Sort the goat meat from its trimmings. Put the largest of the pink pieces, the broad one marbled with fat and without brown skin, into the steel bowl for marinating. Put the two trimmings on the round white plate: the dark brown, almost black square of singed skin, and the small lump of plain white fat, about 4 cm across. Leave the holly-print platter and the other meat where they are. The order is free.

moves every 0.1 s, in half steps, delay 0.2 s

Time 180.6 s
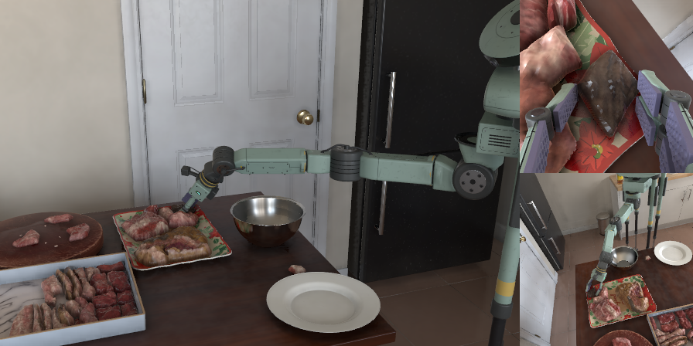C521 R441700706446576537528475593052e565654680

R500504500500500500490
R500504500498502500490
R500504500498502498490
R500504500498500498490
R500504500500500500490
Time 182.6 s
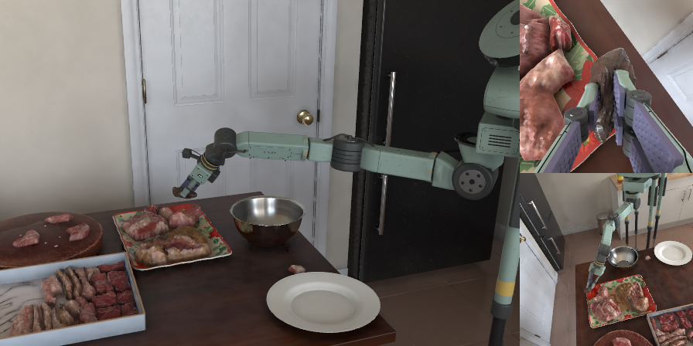C521 R443685707447576537528475593011e566646682

hold
R500500500
hold
hold
hold
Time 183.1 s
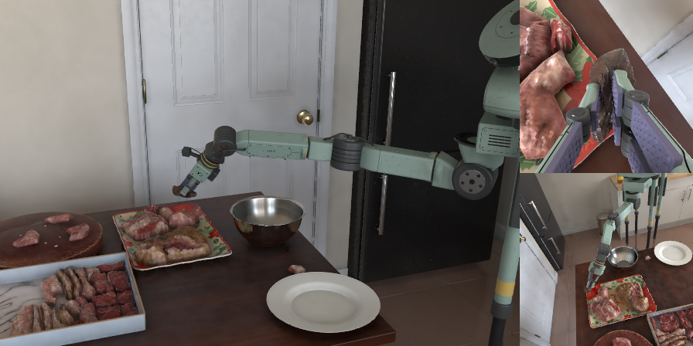C521 R443685706447576537528475593010e565646682

hold
hold
hold
hold
hold
hold
R500498500500500500504
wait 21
R505472488
R512442475498500498500
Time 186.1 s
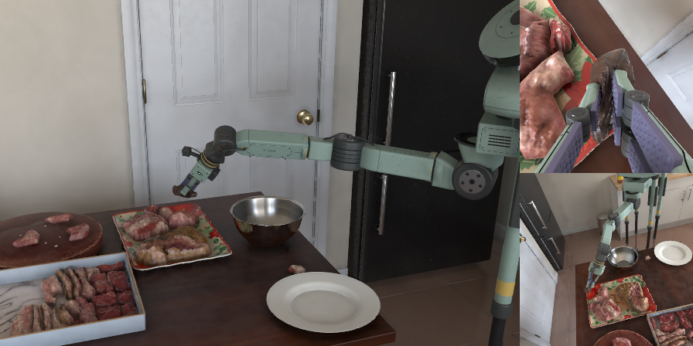C521 R443685706447576537528475593010e565646682

R531428455498500496500
R544440438496500496500
R556462423497500494500
R559480409495500491500e515490528
R562496402495500491500
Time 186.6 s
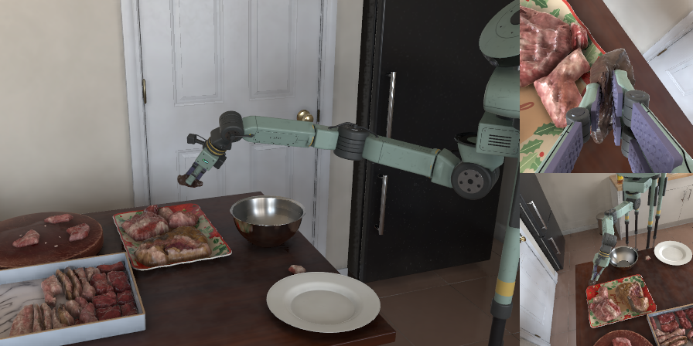C521 R451671693448578535527476593010e570639690

R563504406495500491500
R565502410495500491500
R565498410495500491500
R563500410495500491500
R559504411495500491500
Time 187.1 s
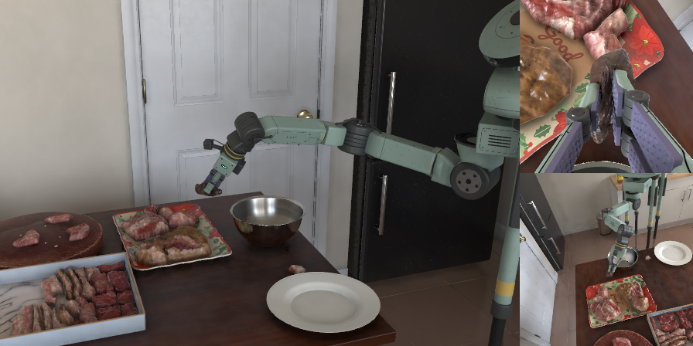C521 R468670669453582532526478594010e573637695

R561508408495500491500
R563506406495500491500
R564504404495500491500e484506474
R562502404495500491500e485500470
R560500405495500491500e489474467
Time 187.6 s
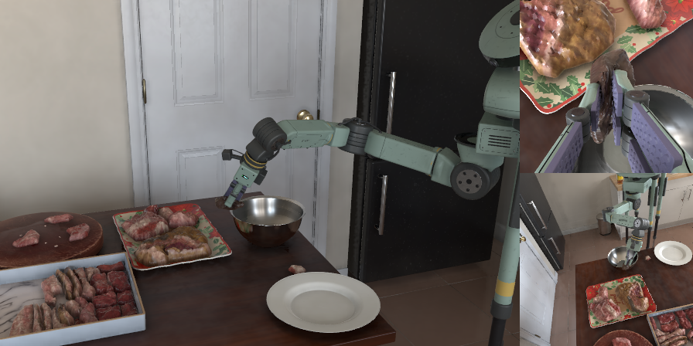C521 R484670645458586528524480595010e571637691

R562494406495498491500e494450463
R565494410495498491500e495454465
R567498408495500491500
R565502410495500493500
R563500410495500493500e491472451
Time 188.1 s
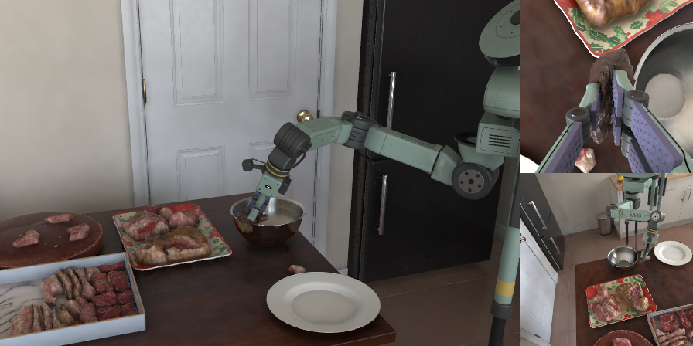C521 R501670620464590525522483596010e568629682

R563500410497500492500e493468447
R563502408495500491500e490482443
R562506404495498493500e486498440
R562504406495498493500
R561500408495500493500
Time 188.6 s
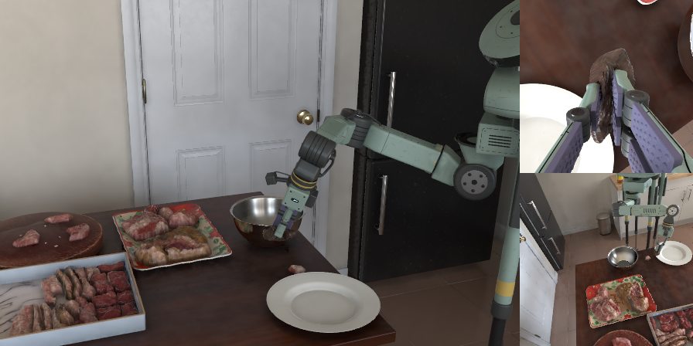C521 R518671596469593521521485597010e566624668

R562500406495500493500
R557508407497500494500
R555522411497498494500
R547552426497498494500e497512447
R542578444496500496500e498516464
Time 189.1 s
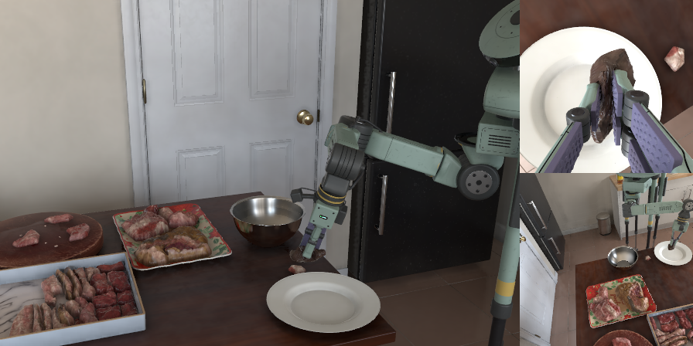C521 R533673571474595518520487597010e563625649

R528600465496500498500e492532477
R514604479
R505592490
R504570496498500498540
R504538500498500498540
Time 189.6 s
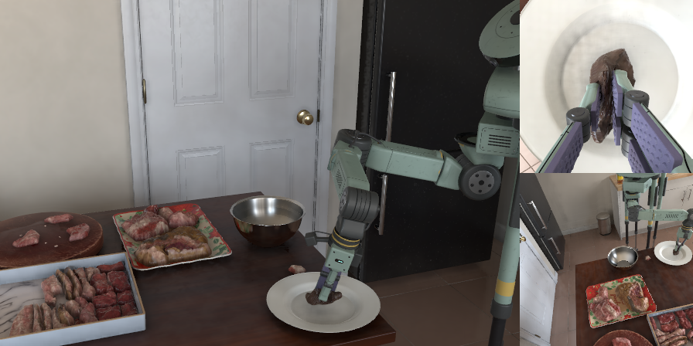C521 R540697562476596516519489597010e561634642

R502514502500500500537
R498510502
hold
hold
hold
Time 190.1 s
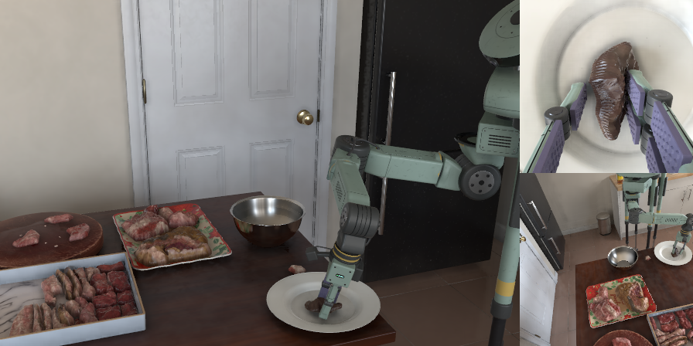C521 R540701562476596516519489597046e561636642

hold
hold
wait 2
R500480502498500500507
R502460502498500500514
R502450500
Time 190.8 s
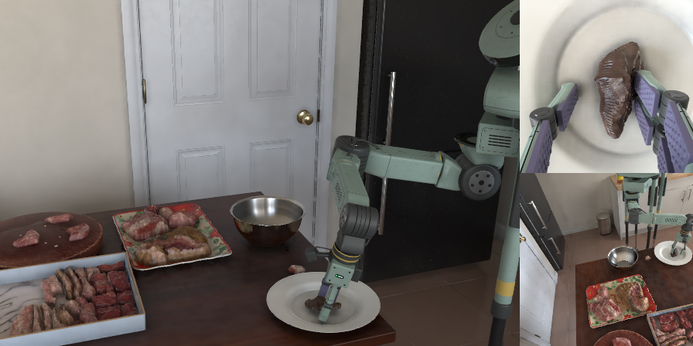C521 R540701562477596516519489597056e561635643

R502456498
R500472498
hold
hold
hold
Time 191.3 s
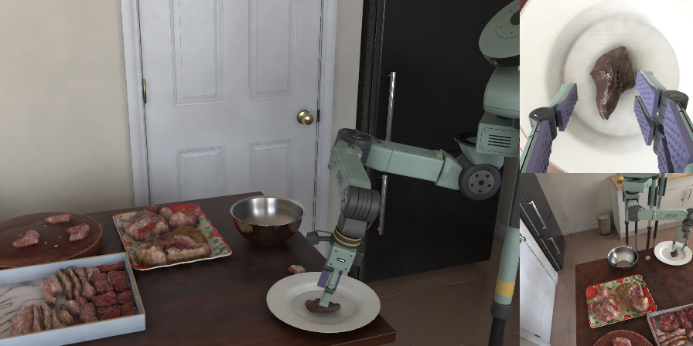C521 R541691562477596515519490598060e562631643

hold
hold
R490498537498500496500
R482496577495498489500
R474494602491498487500
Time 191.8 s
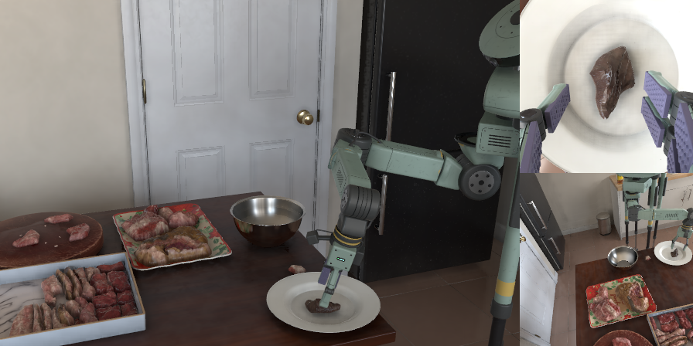C521 R540691564478596515519490598070e562631646

R471496608491500485500
R473496608491500485500
R473498608491500485500
R471498610491500485500
R472496606491498485500e529526591
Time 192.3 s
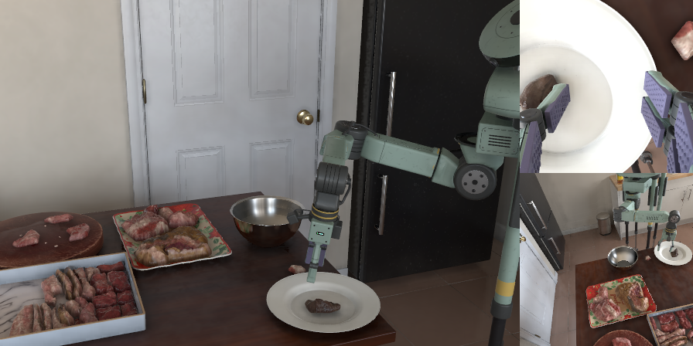C521 R533690592490599506517496598070e565633675

R474496598493498487500
R482498583495500489500
R489500549
hold
R500500500
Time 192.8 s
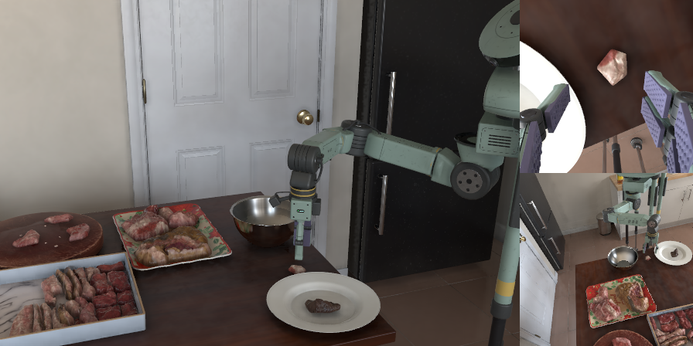C521 R528689615500600500516500599070e572638693

hold
R500502500500500500500
R496520500
R492540499
R494554499
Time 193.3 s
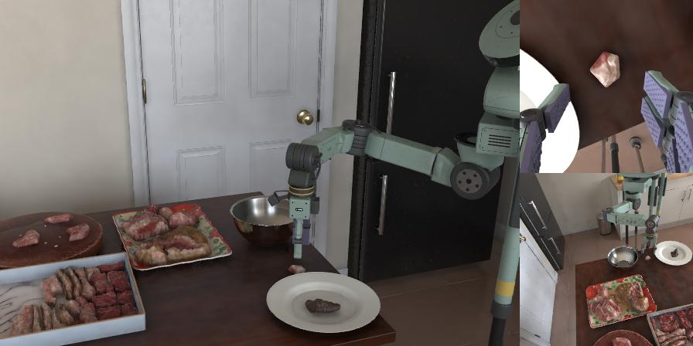C521 R527690615500600500516500599070e572639694

R496558500
R498552500
R498540500500500500487
R500522498
R500504498500500500474
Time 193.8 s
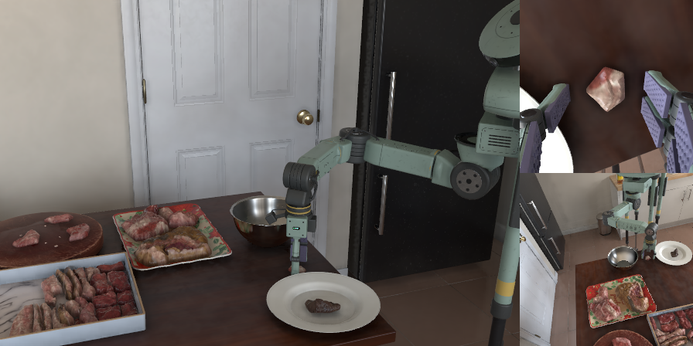C521 R526704615500600500516500599070e571645694

R502498500
hold
hold
hold
R500502502500500500469
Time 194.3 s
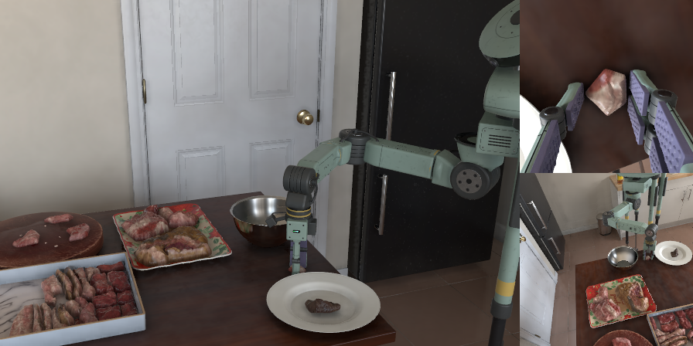C521 R526704615500600500516500599044e571645694

hold
hold
hold
hold
hold
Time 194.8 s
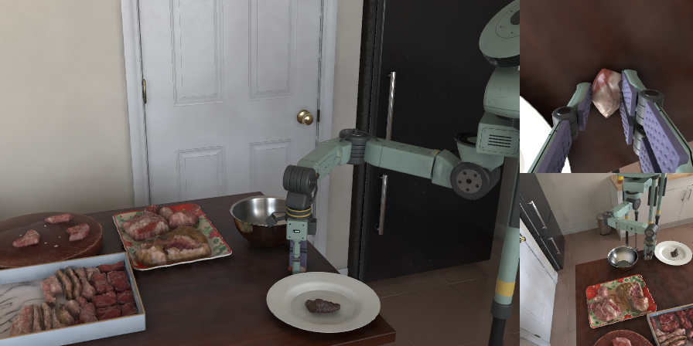C521 R526704615500600500516500599021e571645694

hold
hold
R500484498500500500497
R500456498
R500432498
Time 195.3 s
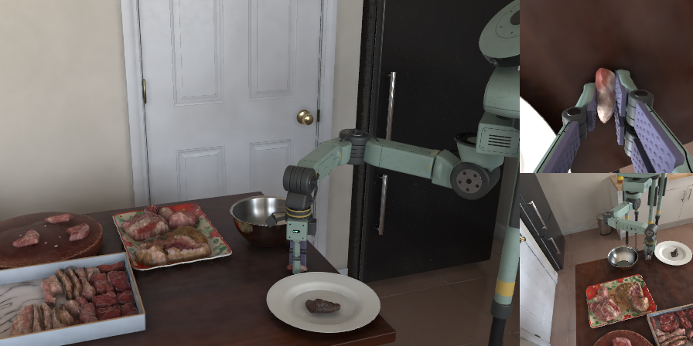C521 R526703615500600500516500599015e571645694

R502426500
R504444502
R502472502
hold
hold
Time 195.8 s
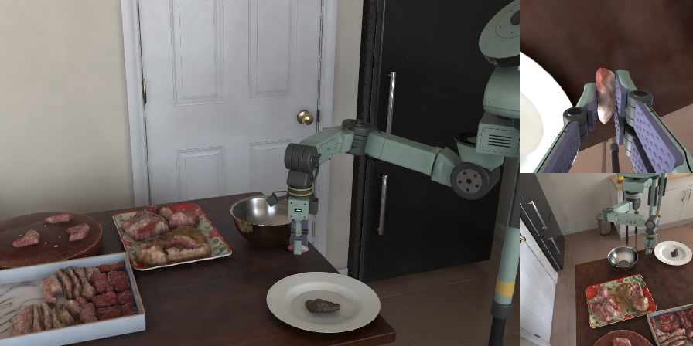C521 R527688615500600500516500599014e572637693

hold
R513488471
R524478440
R535480413500498500500e475492445
R539490405e472496435
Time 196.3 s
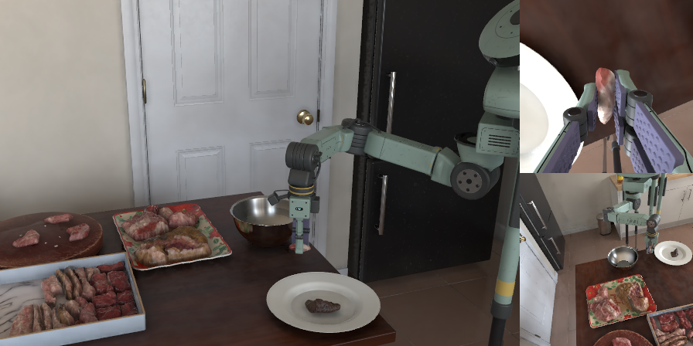C521 R529686609500600500516500599014e570635689

R544500402500498500500e474498433
R545512406
R541540412
R530566423
R517572449
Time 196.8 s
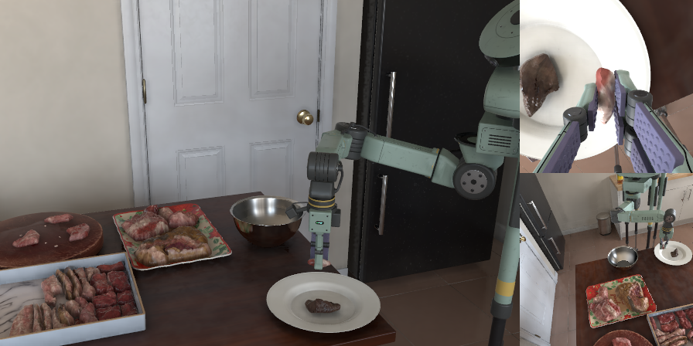C521 R540689584500600500515500599014e563636671

R511562471498498500532
R505536488
R502514498
hold
hold
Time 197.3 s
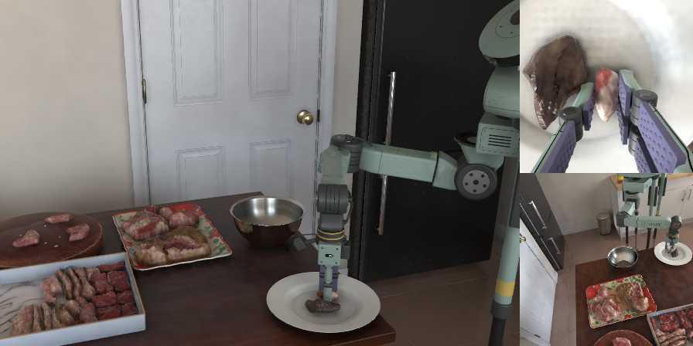C521 R543701577500600500514500599026e561641665

hold
hold
hold
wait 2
R496466504
R491430509502500502505
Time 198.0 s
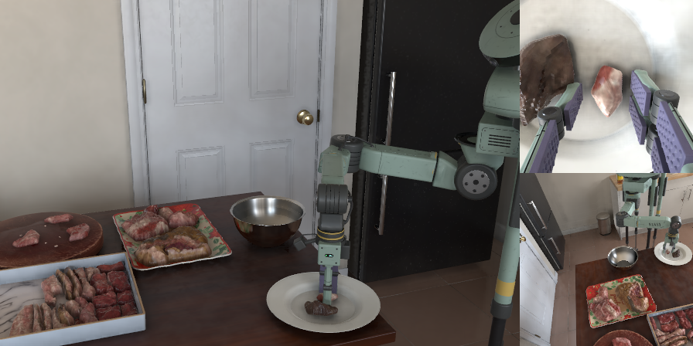C521 R543701577500600500514500599046e561642666

R486400515502500504500
R480394520502500504507
R456406534501500508500
R435428550503500514506e514466523
R417456564504500518500e513482533
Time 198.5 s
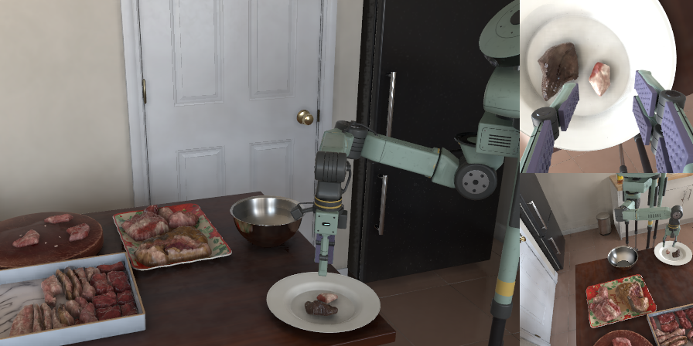C521 R537678582496600501514500599053e564629668

R410478574506498519508
R411494572504498520500
R407500569504500520508
R409502569506500521500
R407504571506500523509
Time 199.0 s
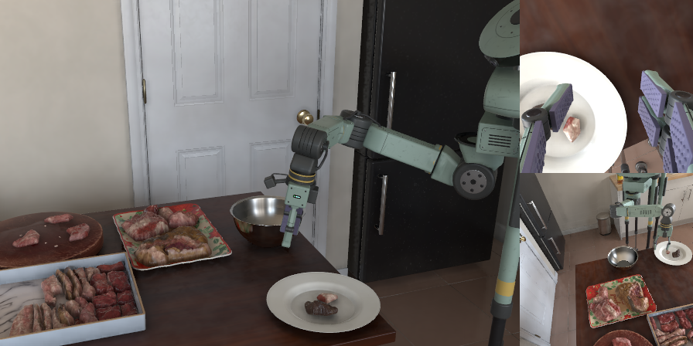C521 R515672600479598504513499599067e567626677

R411504572504498522500
R415504570504498520509
R415502566504500520500
R413502570506500523509
R411502572506500523500
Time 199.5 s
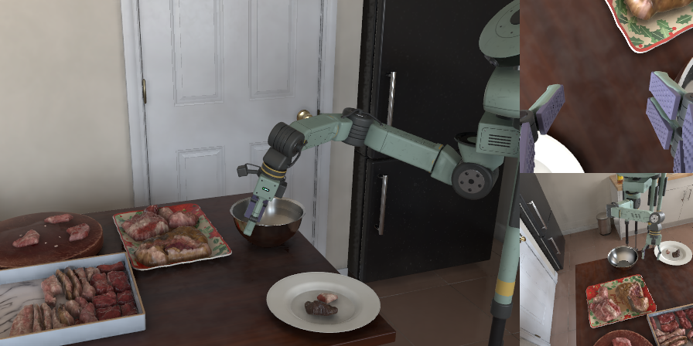C521 R491672619462592508513497599082e570627684

R408502575504498522509
R408502573504498522500
R413500572504500522509
R412500574504500522500
R412502576506498523509
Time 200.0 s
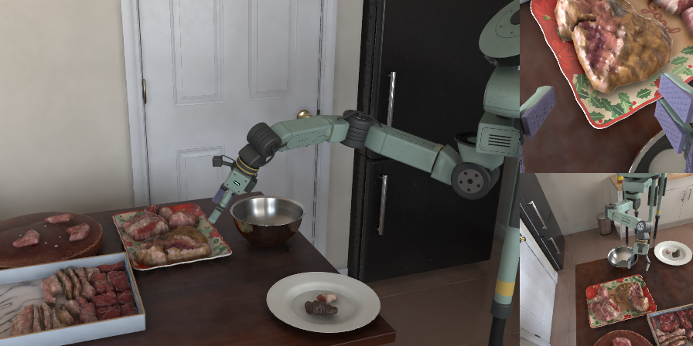C521 R467672638445583511513495599098e571630688

R410502576506498523500
R411498572504500522509
R413498572504500522500
R413506572506500523508
R419530566504500520500
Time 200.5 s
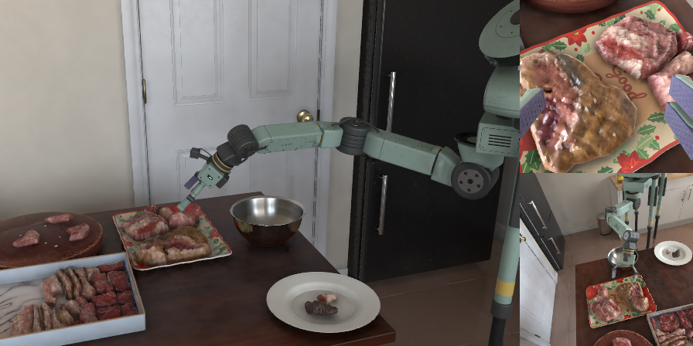C521 R444672658431571514513493599113e569636687

R430552559504500518503
R450564543503498514500
R469560525
R487540513501500506500
R496516502
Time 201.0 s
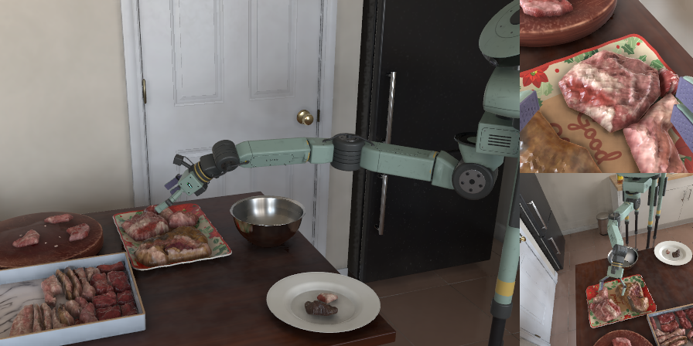C521 R428684672423561516513492599118e565647680

hold
hold
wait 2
R500500498
R500502498
hold
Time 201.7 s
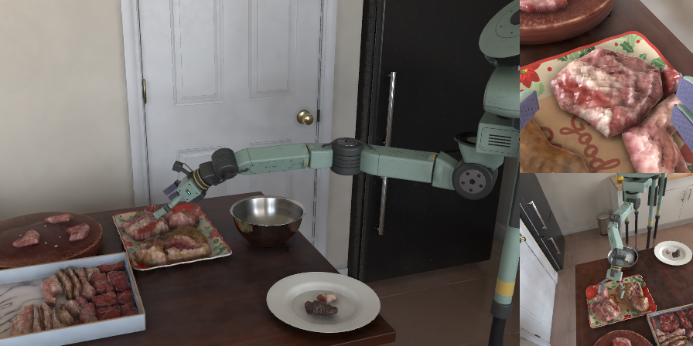C521 R428686673421560516514491599118e565648681

hold
hold
R488524503498500496500
R478552504499500494500
R478570502
R485566505500502498500
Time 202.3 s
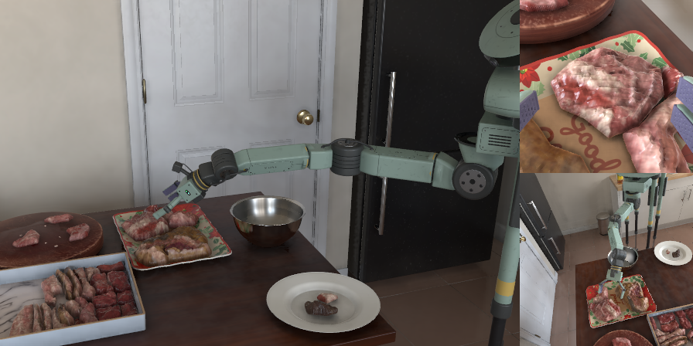C521 R426689673423561516514492599118e563652674

R493560505
R498550502500500500488
R504534500500500498500
R508524499498500498475
R508518499
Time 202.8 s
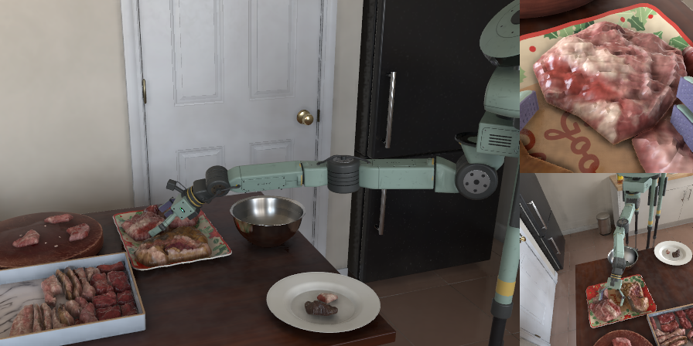C521 R424701674423562517513490599118e561657665

R508516497496502500471
R507516495
R507516495496500498476
R507518495
R505520488496500498490
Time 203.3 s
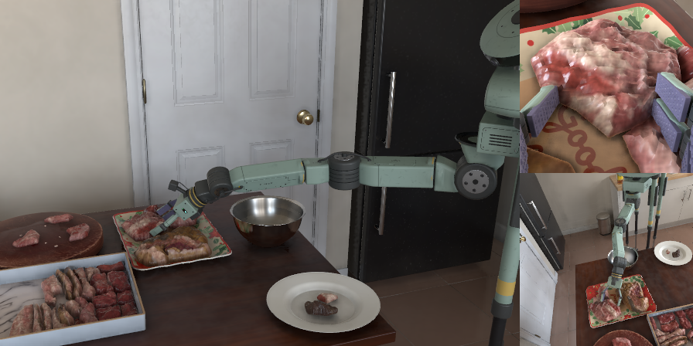C521 R426700674423561520514486598080e562656671

R503520488496500498490
R501518488498500498490
R501518488500500498490
R501518488500500498490
R501516488498500498490
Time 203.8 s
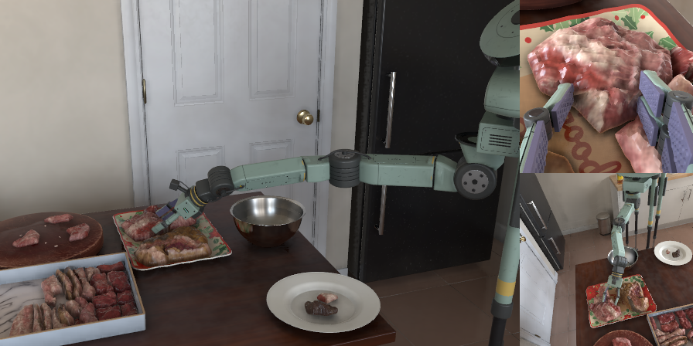C521 R426699674424561522514482597060e562655672

R501514490494500497490
R501516490494500497490
R501516492494500499490
R501516494496500500490
R498514496496500500490
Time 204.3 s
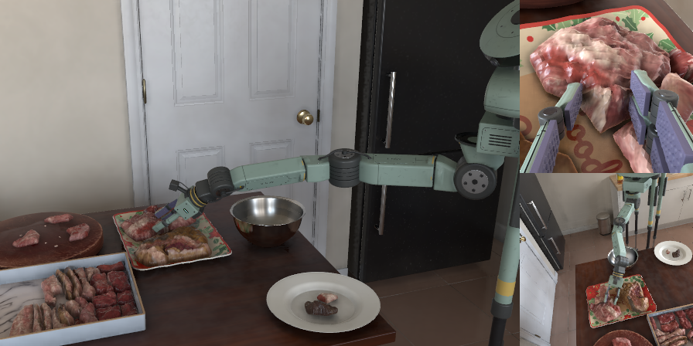C521 R427699673425561524514480597043e562655672

R498514496496500498490
R498514496496498498490
R498516496496498498490
R498516496496500500490
R499516494498500500490
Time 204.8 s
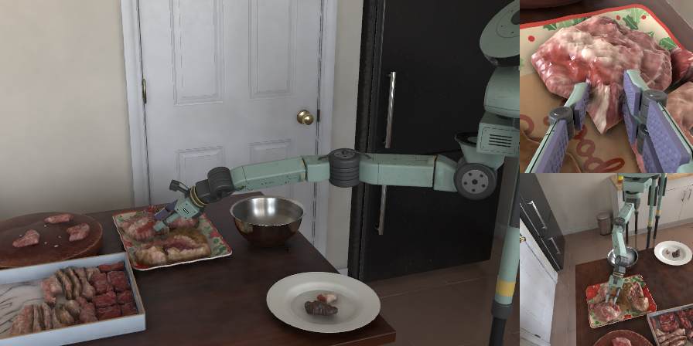C521 R427699673424561523514481597031e562655672

R499516494498498498490
R499516494496498498490
R498514496496500498490
R498514496496500498490
R499514494498498500490
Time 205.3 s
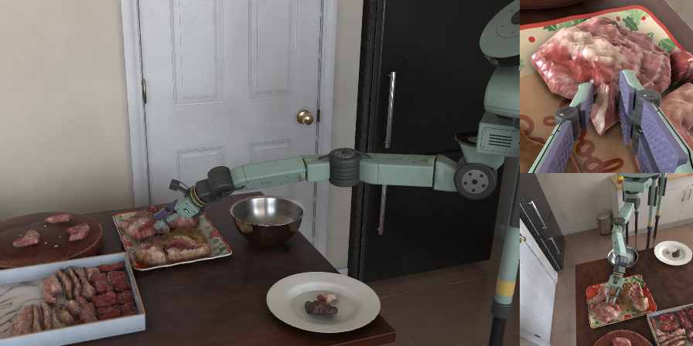C521 R427699673424561523514481597023e562654672

R498514496498498500490
R498514496498500498490
R496514496496500498490
R496512498496500500491
R498500500496500500492
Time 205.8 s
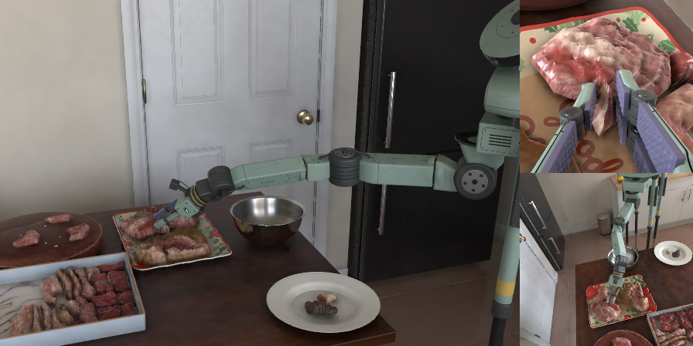C521 R427698673425561523514480597017e562654672

R498486500498500500492
R498474500498500500492
R498462500498500500494
R500456502500500500495
R498460500
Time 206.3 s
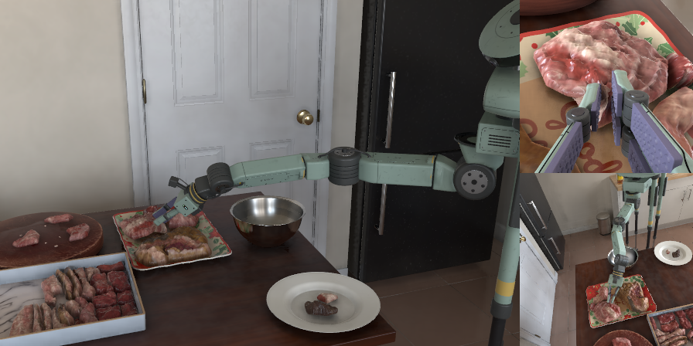C521 R426694673425562522514482597009e562652672

R498472500
hold
hold
hold
hold
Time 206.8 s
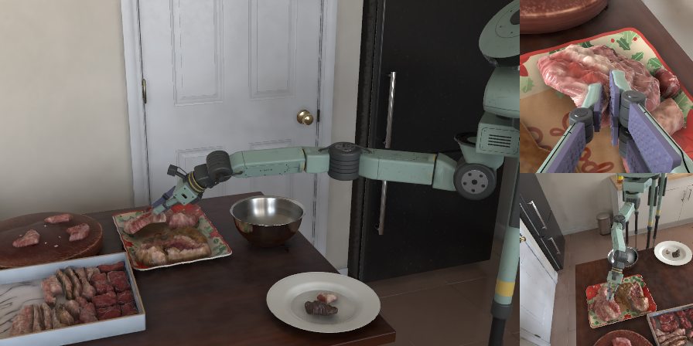C521 R426688673425562522514482597006e562649672

hold
hold
R500496500
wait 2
R500498500500500502490
R502494500
R506466503500500500500
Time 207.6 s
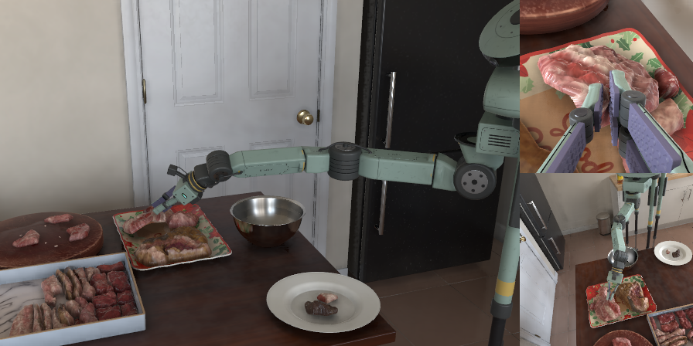C521 R426688673425562522514482597006e562649672

R510434503
R512408499
R512402497
R513396495498500500500
R516394498498500498500
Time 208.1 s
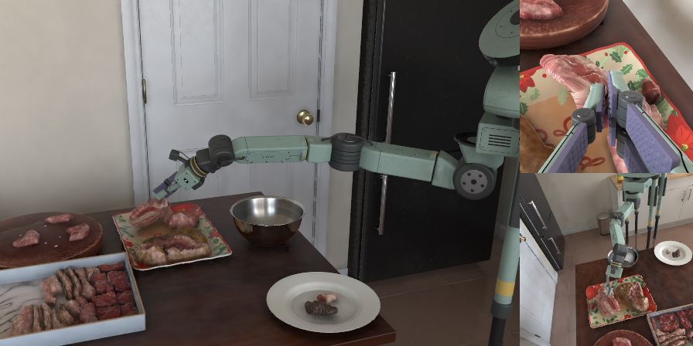C521 R428671673425562522513482597003e563641675

R522394498
R533402495498500498500
R551416495497500494500
R573428495495498489500
R589456495493498485500
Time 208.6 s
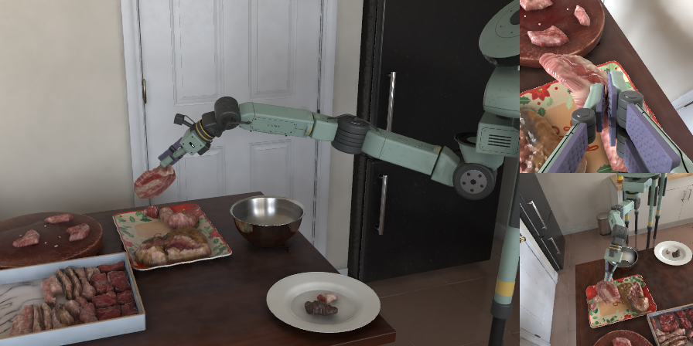C521 R436646672427565521513484598003e567627677

R599480494492498483500
R603496492490498483500
R607500492490498481500
R605500490490498481500
R604502488492498481500
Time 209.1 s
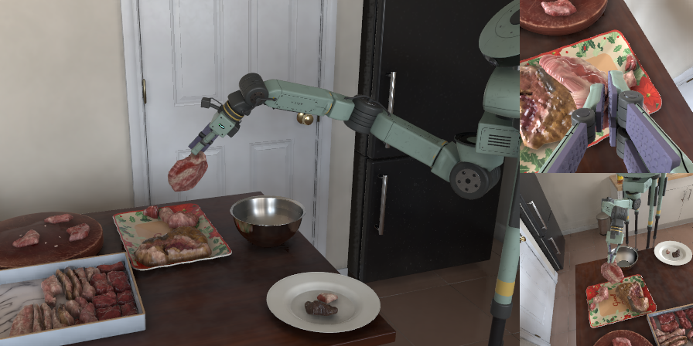C521 R462640670436576514509489599003e580619697

R604502488492498481500
R601502490490498481500
R601502492490498481500e534516544
R601502494490498481500e528530543
R595502493492498483500e529522537
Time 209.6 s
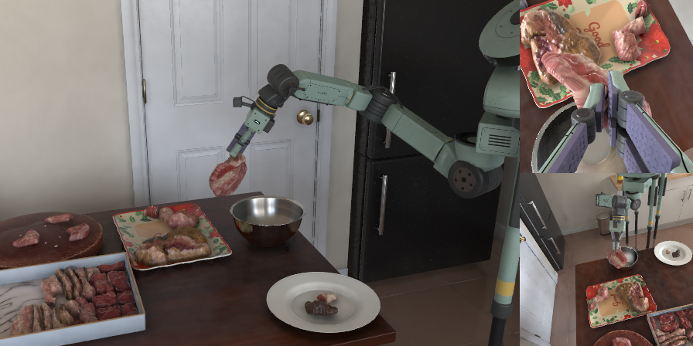C521 R489640667449586507506495600003e592617710

R581500492493498485500
R549500495495498489500
R518500498
hold
R500498500
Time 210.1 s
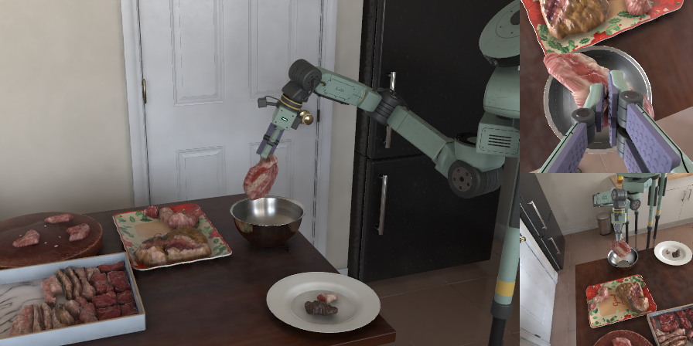C521 R505641666458591502504500600003e597620716

hold
hold
hold
hold
hold
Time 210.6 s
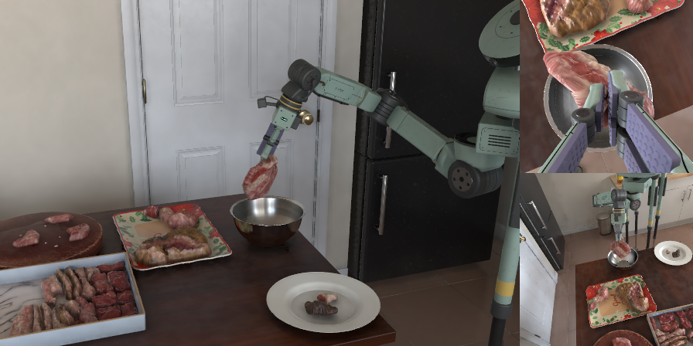C521 R505641666458591502504500600003e597620716

hold
hold
R498528500
R494562501
R490586503
R490590503500498502500
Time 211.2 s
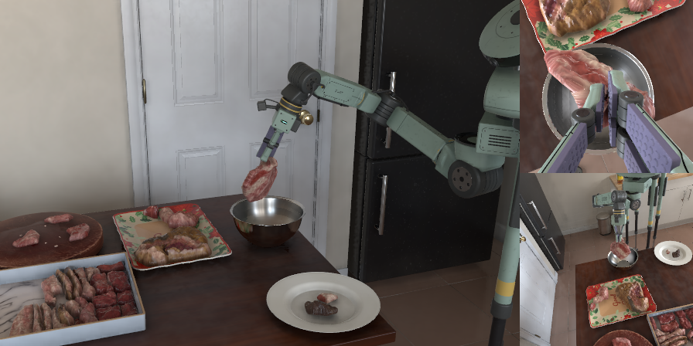C521 R504648666458591502504500600003e597623717

R496592502
R506588499
R527574491
R544554482
R552544481
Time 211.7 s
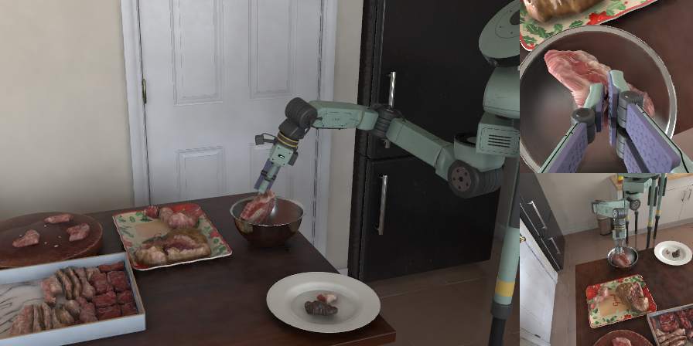C521 R505671665457590501503500600003e599634722

R548544485e517526516
R540550486
R533554489500500498500
R529552491
R525546492500500498540
